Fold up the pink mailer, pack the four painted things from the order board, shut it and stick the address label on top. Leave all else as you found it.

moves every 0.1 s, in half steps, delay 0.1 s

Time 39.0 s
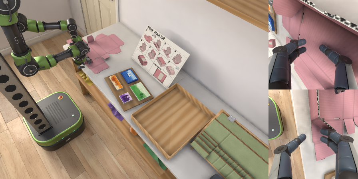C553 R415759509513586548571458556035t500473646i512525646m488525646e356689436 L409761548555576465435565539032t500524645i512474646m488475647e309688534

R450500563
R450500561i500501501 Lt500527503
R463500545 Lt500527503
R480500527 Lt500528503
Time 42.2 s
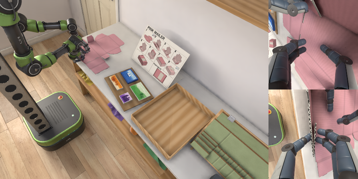C553 R402759522513586549571458556007t500490645i512519646m488511646e359689435 L409761548555575465436566539035t500526645i512474646m488475647e309688534

R530500487t500497500i500502500m500502500
R539502470t500496500i500504500m500503500
R545502456t500496499i500505500m500505500
R548500449t500487499i500511500m500511500
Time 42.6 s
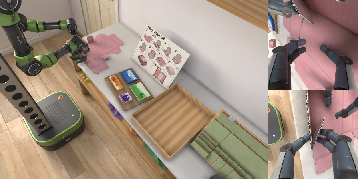C553 R407759519513586549571458556015t500485646i512522646m488514646e359689436 L409761548555575465436566539035t500526645i512474646m488475647e309688534

R547500449t500486499i500511500m500511500
R542498452498498498500t500489500i500507500
R540494464495490491500t500496501i500500501m500504501
R541486474493478483500t500500501i500495501 Lt500530501
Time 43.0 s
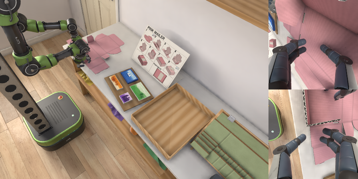C553 R415759510513586549571457557038t500472645i512532646m488524646e357689436 L409761548555575465436566539035t500526645i512474646m488475647e309688534

R541480482490470476500i500494500
R541478486490466472500t500501500
R542478490490464472500
R544480493492464472500i500499500
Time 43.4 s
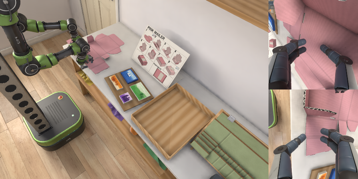C553 R422756507516587547554452569036t500473646i512526646m488525647e357689437 L409761548555575465436566539035t500526645i512474646m488475647e309688534

R546482501495462477500
R549484510501460480500
R551488520508458487500
R552494528513458492500
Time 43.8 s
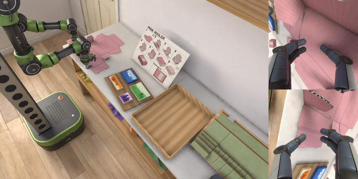C553 R429753507516585550531447579035t500473645i512526646m488525647e358689438 L409761548555575465436566539035t500526645i512474646m488475647e309688534

R553496537517458497500 Lt500530502
R553496539518458499500
R552496541520458501500
R550496540520458501500
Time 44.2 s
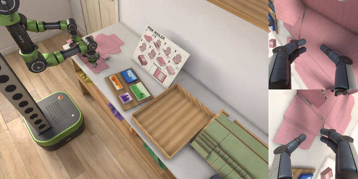C553 R438752513504579561510439579035t500473645i512526646m488525647e365690444 L409761548555575465436566539035t500526645i512474646m488475647e309688534

R552496541520460501500
R552496543520460499500
R552498543520460499500
R550500542518458499500
